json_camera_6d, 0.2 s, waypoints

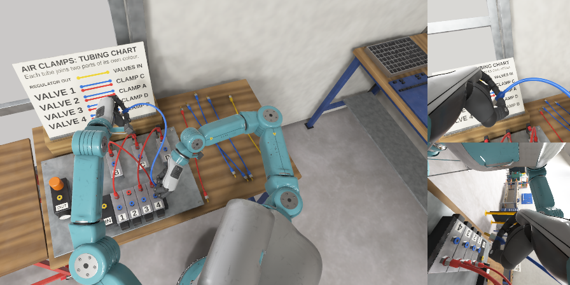R -204 157 996, -75 38 54, 0 82 -58, 2, tips 19 34 106, 19 57 107, 7 45 63. L -276 -96 901, 31 0 95, 44 89 -15, 2, tips 19 -34 106, 19 -57 107, 7 -45 63. Base. Camera 1125, 12 -49 -86
{"right": {"position": [-0.204, 0.157, 0.996], "rotation": [0.664, 0.433, 0.610, -0.003, 0.817, -0.576], "gripper": 0.002, "thumb": [0.019, 0.034, 0.106], "index": [0.019, 0.057, 0.107], "middle": [0.007, 0.045, 0.063]}, "left": {"position": [-0.276, -0.096, 0.901], "rotation": [0.842, -0.464, -0.276, 0.440, 0.886, -0.146], "gripper": 0.002, "thumb": [0.019, -0.034, 0.106], "index": [0.019, -0.057, 0.107], "middle": [0.007, -0.045, 0.063]}, "base": [0.000, 0.000, 0.000]}

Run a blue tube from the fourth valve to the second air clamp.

{"right": {"position": [-0.202, 0.153, 0.993], "rotation": [0.588, 0.435, 0.682, 0.034, 0.829, -0.558], "gripper": 0.000, "thumb": [0.020, 0.042, 0.102], "index": [0.020, 0.049, 0.103], "middle": [0.007, 0.045, 0.063]}, "left": {"position": [-0.304, -0.065, 0.930], "rotation": [0.752, -0.551, -0.361, 0.536, 0.830, -0.151], "gripper": 0.000, "thumb": [0.020, -0.042, 0.103], "index": [0.021, -0.048, 0.101], "middle": [0.007, -0.045, 0.063]}, "base": [0.000, 0.000, 0.000]}
